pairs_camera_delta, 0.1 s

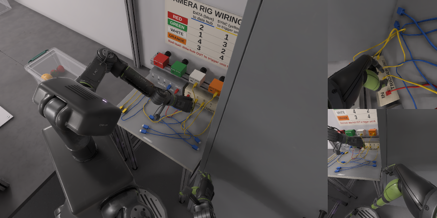R 111 300 952, -43 10 90, 71 -57 41, 96, tips 15 -12 123, 21 106 124, 4 106 125, -13 107 122, -28 104 102. L 129 -15 1255, 34 -5 94, -87 -39 30, 10, tips 15 -29 124, 15 -65 125, 7 -44 74, -10 -40 66, -21 -39 61. Base. Camera 1085, -1 -58 -81

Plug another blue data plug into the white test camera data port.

R: position x=+0 y=+0 z=+0 | L: position x=-38 y=+21 z=-19 rotation rx=-0.5 ry=-5.3 rz=-6.8 grip=+3 thumb thumb_x=+0 thumb_y=+2 thumb_z=+0 index index_x=+0 index_y=-2 index_z=+0 middle middle_x=+0 middle_y=+0 middle_z=+0 ring ring_x=+0 ring_y=+0 ring_z=+0 little little_x=+0 little_y=+0 little_z=-1 | base forward=+0 left=+0 turn_left=+0.0
